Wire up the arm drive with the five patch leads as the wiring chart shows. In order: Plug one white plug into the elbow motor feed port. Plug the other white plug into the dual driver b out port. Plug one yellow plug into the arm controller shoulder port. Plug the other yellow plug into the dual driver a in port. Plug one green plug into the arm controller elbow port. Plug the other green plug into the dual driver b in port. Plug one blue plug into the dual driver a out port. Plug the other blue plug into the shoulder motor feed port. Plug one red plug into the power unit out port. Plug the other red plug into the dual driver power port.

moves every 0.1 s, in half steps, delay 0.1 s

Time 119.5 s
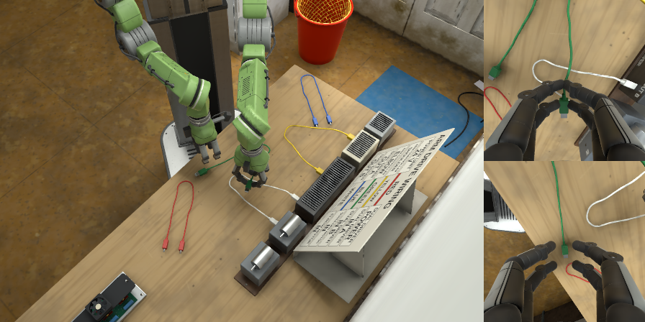C558 R469790435501600496544496410024t518480646i518520647m482520647r482480647e421733496 L501786410500600499595500467000t518503647i518493647m482487646r482512646e504721488

R503538503504498501500 L501498503500498500500
R497516503 L496496505
hold
hold
hold
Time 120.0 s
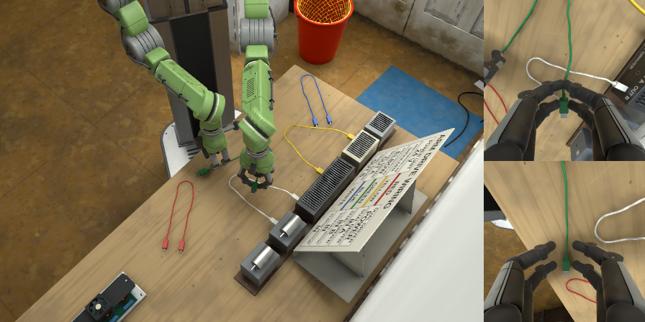C558 R470797435499600499545500411024t518480646i518520647m482520647r482480647e422733495 L502786410500600499595500469000t518503647i518493647m482487646r482512646e504721488

hold
hold
L497498501
L497498501
hold
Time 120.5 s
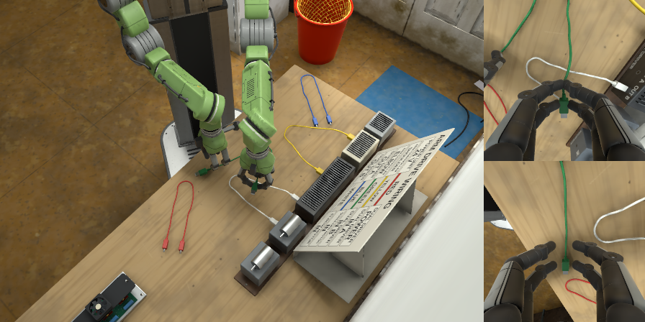C558 R470797435499600499545500411024t518480646i518520647m482520647r482480647e422733495 L502786409499600499595500469000t518503646i518493647m482487646r482512646e504720487

hold
R499500502
R497500501
R489504494500502500500
R481510487
R477512486500504500500
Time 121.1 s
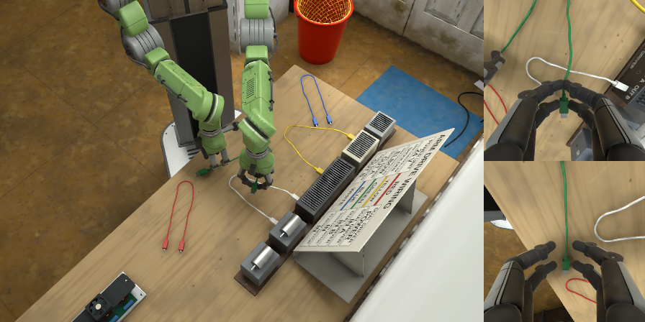C558 R470797434499600499545500411024t518480646i518520647m482520647r482480647e422733495 L502786409499600499595500469000t518503646i518493647m482487646r482512646e504720487

R477514486
R485522493500502500500
R494530498
R499528502
R501522504
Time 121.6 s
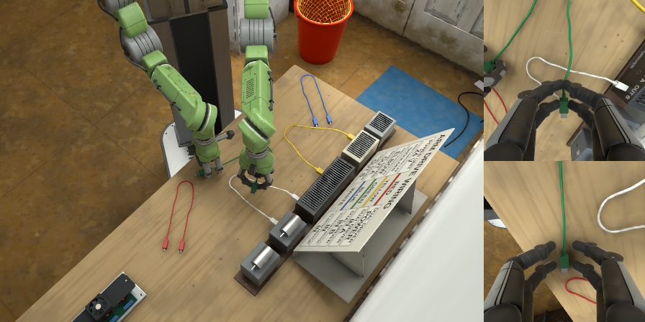C558 R465804431499600500543501410024t518480646i518520647m482520647r482480647e421733494 L502786409500600499595500469000t519503646i518493647m482487646r482512646e504720487

R501510503
hold
hold
hold
hold
